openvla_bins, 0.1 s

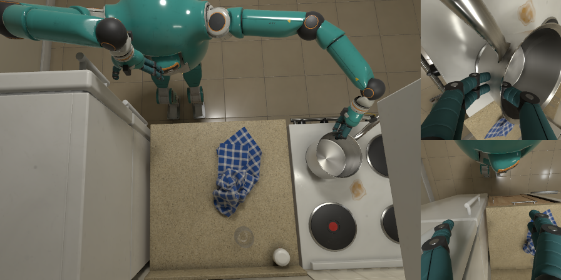R -234 -210 875, 1 19 98, 100 -4 0, 126, tips 0 -75 146, 12 74 147, -12 74 147. L 507 -19 1070, -13 63 76, -24 72 -65, 0, tips 0 9 144, 12 -7 145, -12 -8 146. Camera 1152, -1 -19 -98

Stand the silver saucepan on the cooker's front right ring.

128 128 128 128 128 128 255 128 128 128 128 128 128 128 128 128 128 127 130 128 128 128 1 128 128 128 128 128 128 128 128 128
